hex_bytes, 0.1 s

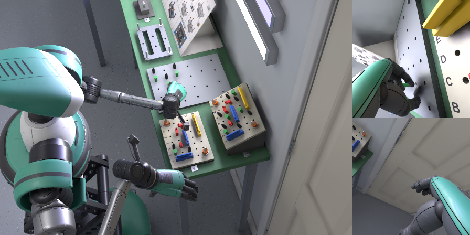R -69 1312 603, 0 100 0, 99 0 14, 96, tips 15 -12 123, 21 106 124, 4 106 125, -13 107 122, -28 104 102. L -99 1633 1163, -48 74 47, -70 0 -71, 11, tips 15 -28 124, 15 -65 125, 7 -43 74, -9 -40 66, -21 -39 59. Base. Camera 1652, -4 84 55, 100 4 0

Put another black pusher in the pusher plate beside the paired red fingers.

800800800800800800000800800800800800800800800800800800800800800800824801815800800800E23800800800800800800800800800800800800800800800800800800
